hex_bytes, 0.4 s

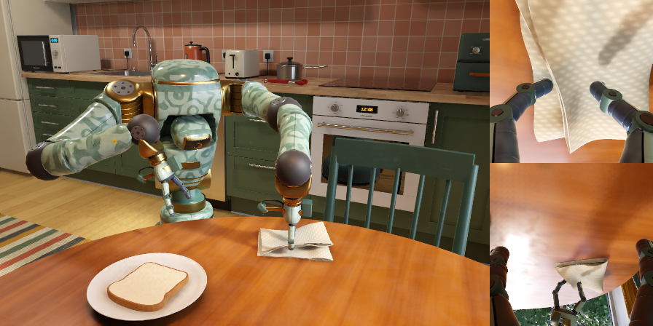R -139 336 816, 41 91 -9, 21 0 98, 83, tips 0 -50 96, 0 50 97. L 96 390 753, 4 97 25, 17 -25 95, 25, tips 0 18 96, 0 -18 97. Camera 417, 0 29 96, 100 0 0

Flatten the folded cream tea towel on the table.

8008008008008008000008008008008008008007FA6E97A09BC7FF7F0B35800800800800800800
